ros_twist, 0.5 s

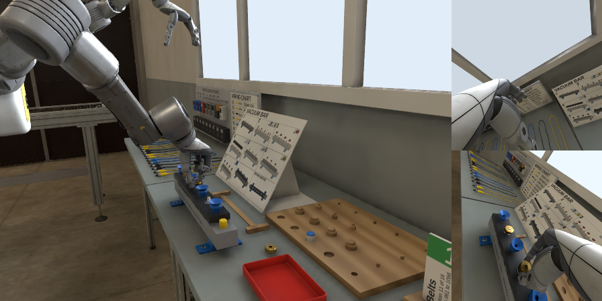R 496 -418 97, 0 -1 -100, 88 47 0, 10, tips 16 33 134, 16 71 135, 7 47 69, -11 46 61. L 674 -30 506, 0 0 -100, -100 0 0, 104, tips 9 10 133, 25 -112 135, 6 -113 135, -11 -113 131. Camera 85 -1242 415, 51 82 -24, 84 -54 -5

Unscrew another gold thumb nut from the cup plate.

right_twist: {linear: {x: -0.001, y: -0.002, z: 0.004}, angular: {x: 0.00, y: 0.00, z: 0.28}}
right_gripper: {position: 0.000}
right_thumb: {thumb_x: 0.000, thumb_y: 0.000, thumb_z: 0.000}
right_index: {index_x: 0.000, index_y: 0.000, index_z: 0.000}
right_middle: {middle_x: 0.000, middle_y: 0.002, middle_z: -0.002}
right_ring: {ring_x: 0.000, ring_y: 0.000, ring_z: 0.000}
left_twist: {linear: {x: 0.000, y: 0.000, z: 0.000}, angular: {x: 0.00, y: 0.00, z: 0.00}}
left_gripper: {position: 0.104}
left_thumb: {thumb_x: 0.000, thumb_y: 0.000, thumb_z: 0.000}
left_index: {index_x: 0.000, index_y: 0.000, index_z: 0.000}
left_middle: {middle_x: 0.000, middle_y: 0.000, middle_z: 0.000}
left_ring: {ring_x: 0.000, ring_y: 0.000, ring_z: 0.000}
